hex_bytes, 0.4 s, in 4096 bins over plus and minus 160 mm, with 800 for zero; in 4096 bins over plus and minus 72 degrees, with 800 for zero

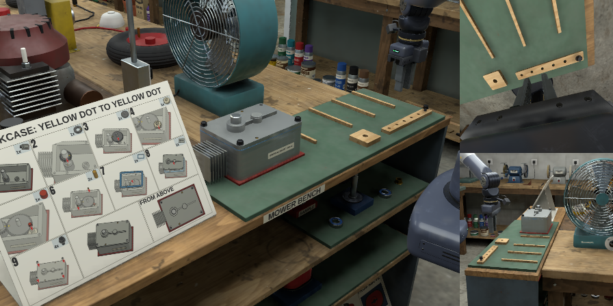R 472 524 1356, -1 100 -1, 79 2 62, 24. Base. Camera 653, 0 48 88, 100 0 0

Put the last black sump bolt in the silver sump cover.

7D2BB08F78038007C5C81800800800
